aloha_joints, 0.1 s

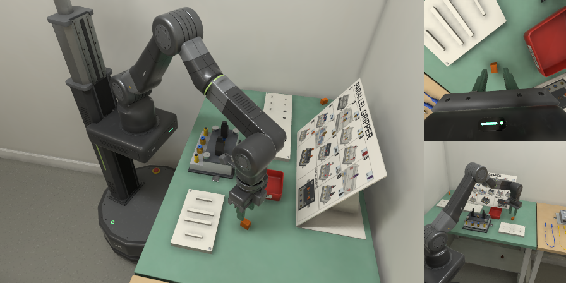R joints 19 53 57 0 70 -4, 639 -265 66, -1 1 -100, 25 97 0, 35. Torso joints 430. Base. Camera 773 -735 774, -33 65 -68, 89 45 -1
[0.328, 0.919, 1.000, 0.004, 1.228, -0.077, 0.32, 0.430, 0.000, 0.000, 0.000]

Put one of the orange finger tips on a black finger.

[0.331, 0.953, 0.981, -0.002, 1.208, -0.122, 0.32, 0.430, 0.000, 0.000, 0.000]
